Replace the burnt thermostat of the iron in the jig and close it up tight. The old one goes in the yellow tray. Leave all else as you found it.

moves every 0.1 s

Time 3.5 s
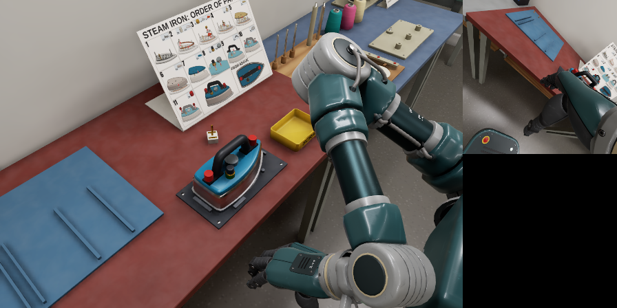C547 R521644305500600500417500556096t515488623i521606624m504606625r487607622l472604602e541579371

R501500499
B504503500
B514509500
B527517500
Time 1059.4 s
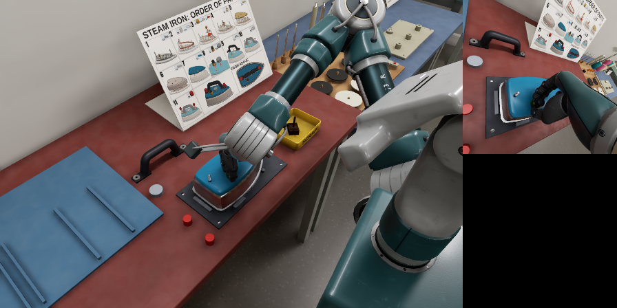C547 R499653383500600499480501598018t515526625i524557626m506559626r490540566l479539560e559577413

Rt501512497i499496497r500500497l501500497
Rm500495498
R501499499500507500500i499494498r500500497l501501497
R501499499500515500500r500500497
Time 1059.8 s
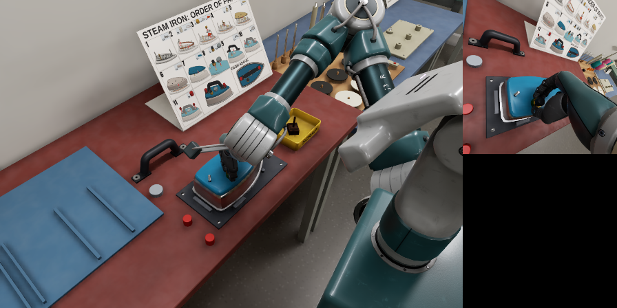C547 R500653383500600499484501599016t515528624i524558625m507559625r490540563l479539556e558577413

R500499499500518500500r500500497l500500498
R500499499500519500500t501508498i499495498m499496498r500500497l500500498
R501499499500519500500i499496499l500500498
R500499499501519500500r500501497l500501498e487496493
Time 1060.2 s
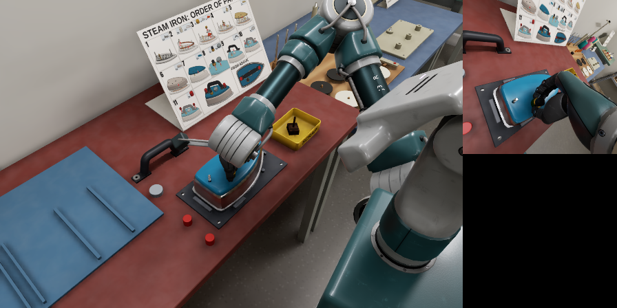C547 R500653383500600499512501599016t514528624i524558625m506559625r491540559l479540553e552577411

R500499498501520500500
R500499498500520500500
R500499498500519500500r499501499l500501499
R501499498500519500500
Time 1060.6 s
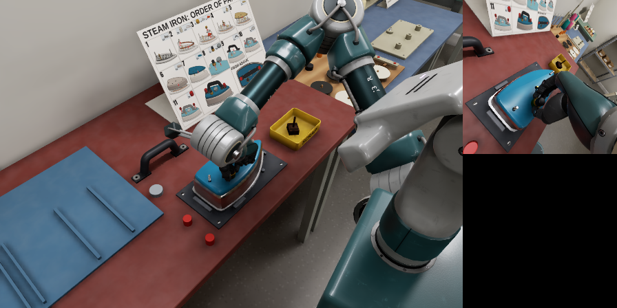C547 R500653383499600500540501592016t514528624i524558626m506559625r490541557l479541552e547576408

R501499498500519500500t503509498i499495498m500495498r499501499
R501499499500519500500t503507499m500496498r500501499
R500499499500519500500e495500497
R500499498500519500500r500501500
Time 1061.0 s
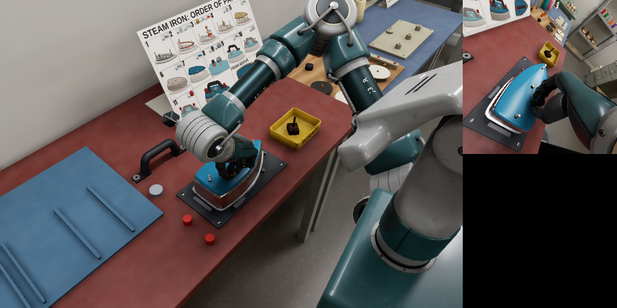C547 R500653383499600500565501576016t514528624i524558625m506559625r490542556l478542551e545576407

R500499498500519500500t502509498
R500499498500519500500t502509498m500495498
R500499498500519500500
R500499498500519500500t502510498i498494498
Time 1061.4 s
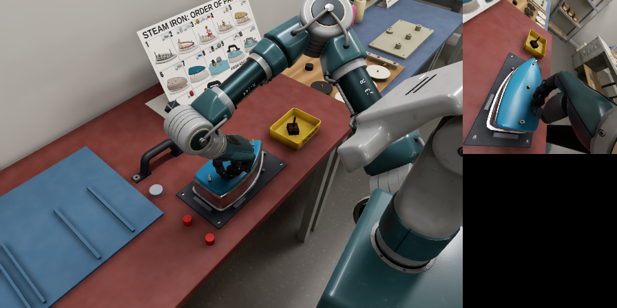C547 R500653382499600500584501554016t514528624i524558625m506559625r490543556l478542551e543577407

R500499498500519500500i498493498m500494498e499500500
R500499499500519500500m500494497r500500499
R500499499500519500500
R500499499500519500500
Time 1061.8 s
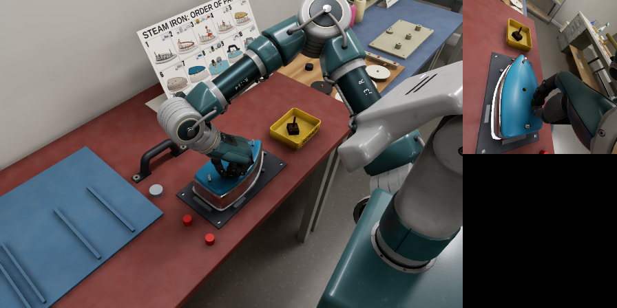C547 R500653382499600500596501528015t514529624i524559626m507560625r490543556l478542551e543577407

R500500499500519500500
R500500499500519500500
R499499499500519500500
R499499499500519500500t503510497e504500502
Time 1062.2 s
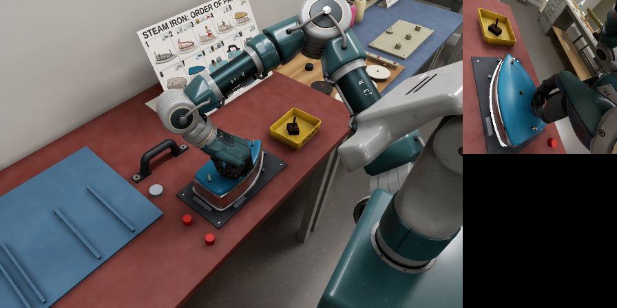C547 R500653382500600500600500500015t514529624i524558626m507560625r490543556l478542551e544579408

R499499499500519500500
R499499499500519500500
R500499499500519501500
R500499499500520501500
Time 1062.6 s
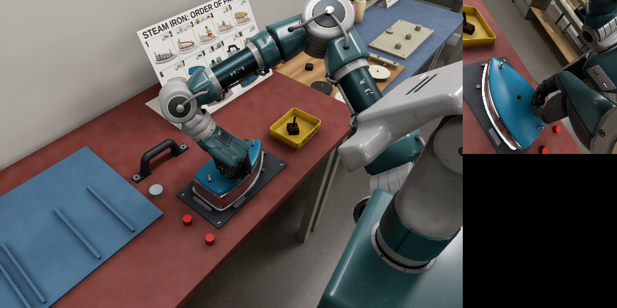C547 R500653382500600501596500471015t514529624i524559626m507560625r490543556l478542551e546579410

R499499499500519500500
R499499499500519500500
R499499499500519501500
R499499499500519501500e513508509
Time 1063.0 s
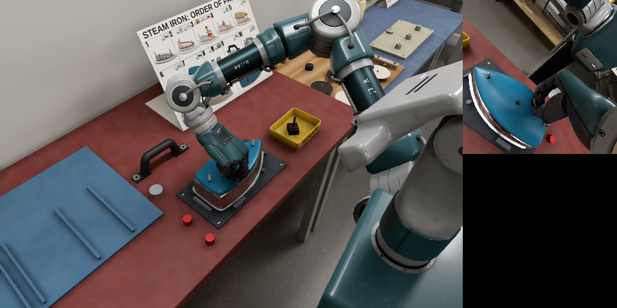C547 R500653382500600501583501445015t515529624i524559626m507560625r490543556l478542551e550580412

R499499499500519500500
R499499499500519500500
R499499499500513501500
R500499499500505501500
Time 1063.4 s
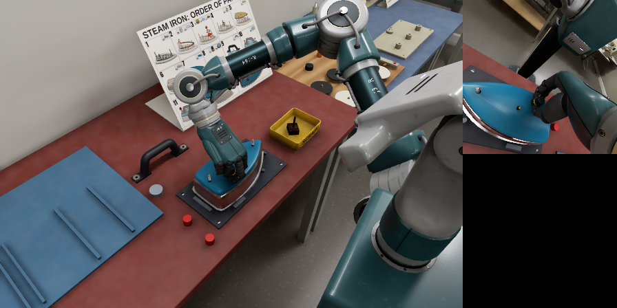C547 R500653382500600500567500426015t515530624i524559626m507560625r490543556l478542551e555582415

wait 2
Rt501505499i499495498m500496498
Rt500501500i500499500m500499500
Rt500499500i500501500m500501500
Rt500499500i500501500m500501500
R500499499t500498500i499502500m500502500
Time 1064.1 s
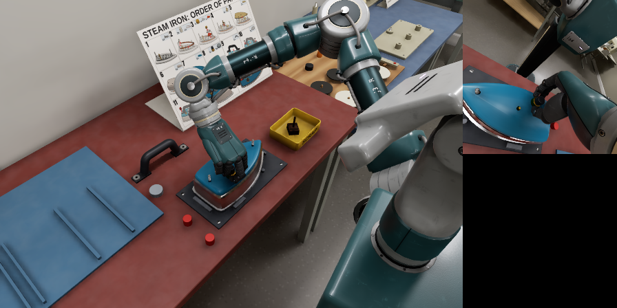C547 R500653382500600500566500425019t515528624i525562626m507562626r490543556l478542551e555582415

Rt500497500i499502500m500502500
Rt500494500i500508499m500507499r500499502l500499502
Rt500497500i500509498r500499504l501497503
Rt500499500i500506499r500497505l500498505
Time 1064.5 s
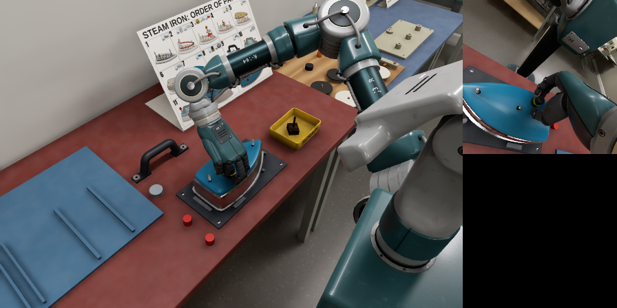C547 R500653382500600500566501425031t515523624i524570625m507569625r490541559l479539554e555582415

Ri500501500r500499506
Rl500500502
Rr500501503l501500502
R500500499500497500500r500500502
